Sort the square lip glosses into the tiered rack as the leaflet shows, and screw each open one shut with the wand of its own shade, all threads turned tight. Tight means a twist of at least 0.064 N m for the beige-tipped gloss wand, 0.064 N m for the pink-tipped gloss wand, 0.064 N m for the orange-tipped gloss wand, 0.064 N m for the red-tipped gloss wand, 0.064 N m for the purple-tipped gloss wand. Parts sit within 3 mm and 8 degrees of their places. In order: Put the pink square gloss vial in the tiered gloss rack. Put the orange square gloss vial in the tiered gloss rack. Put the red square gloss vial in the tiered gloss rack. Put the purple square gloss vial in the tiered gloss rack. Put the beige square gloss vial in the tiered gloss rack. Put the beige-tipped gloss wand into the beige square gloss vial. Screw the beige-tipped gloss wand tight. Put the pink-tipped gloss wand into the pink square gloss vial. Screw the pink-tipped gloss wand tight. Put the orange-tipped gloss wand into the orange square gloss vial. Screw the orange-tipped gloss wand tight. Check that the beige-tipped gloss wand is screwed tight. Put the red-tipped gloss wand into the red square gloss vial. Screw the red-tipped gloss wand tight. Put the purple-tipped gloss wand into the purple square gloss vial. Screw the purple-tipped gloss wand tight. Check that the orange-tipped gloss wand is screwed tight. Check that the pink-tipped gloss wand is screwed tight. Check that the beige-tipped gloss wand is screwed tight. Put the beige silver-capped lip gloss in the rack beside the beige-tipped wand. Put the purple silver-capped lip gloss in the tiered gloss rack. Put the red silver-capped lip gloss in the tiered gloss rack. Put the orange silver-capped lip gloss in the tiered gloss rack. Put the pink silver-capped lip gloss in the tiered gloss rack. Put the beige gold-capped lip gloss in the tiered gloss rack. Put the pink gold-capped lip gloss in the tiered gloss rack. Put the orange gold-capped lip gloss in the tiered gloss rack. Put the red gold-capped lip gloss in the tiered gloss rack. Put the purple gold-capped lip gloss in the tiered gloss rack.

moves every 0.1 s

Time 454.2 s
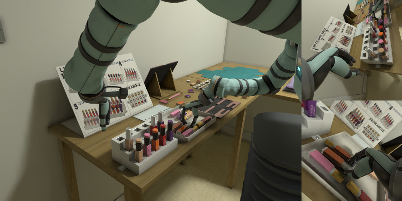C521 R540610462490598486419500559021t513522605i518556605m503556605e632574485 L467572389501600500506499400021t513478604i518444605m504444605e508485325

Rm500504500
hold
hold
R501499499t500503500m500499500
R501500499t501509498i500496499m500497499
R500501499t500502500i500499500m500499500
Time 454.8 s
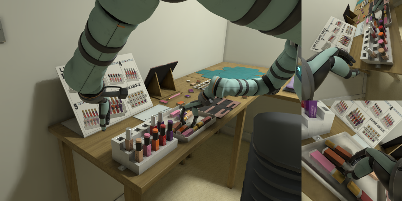C521 R539610462490598486419500559025t513522604i518559605m503559605e632574484 L467572389501600500506499400021t513478604i518444605m504444605e508485325

R500502500t500506499i500497500m500498500
Rt500498501i500500501
Rt500502500i500499500m500499500
Rt500497500
R501499499
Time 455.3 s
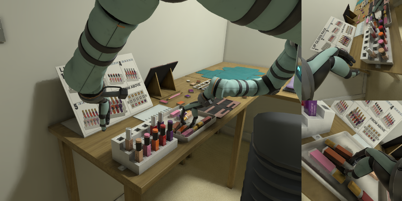C521 R539611462490598486419500559021t513523604i518557605m503557605e632574484 L467573389501600500506499400021t513478604i518444605m504444605e508485325

hold
Rt500504500i500497500m500496500
Rt500504500
Ri500497500m500496500
Rt500503500i500497500m500496500
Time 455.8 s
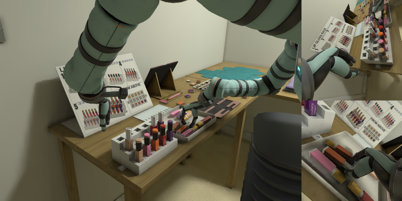C521 R539611462490598486419500559016t513525604i518554605m503554605e632574484 L467572389501600500506499400021t513478604i518444605m504444605e508485325

Rt500498500i500496500m500500501
Rm500501500
Rt500504499i500499499m500499499
Rt501513497i500497499m500497499
Rt502519494i499493497m500494498
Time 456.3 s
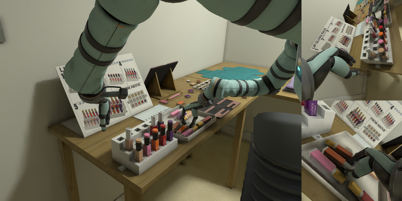C521 R539611462490598486419500559013t513527604i518553605m503553605e632574484 L467573389501600500506499400021t513478604i518444605m504444605e508485325

Ri499491497
Rt501515495i499490497m500493498
R501497500
R501496500
R501494499
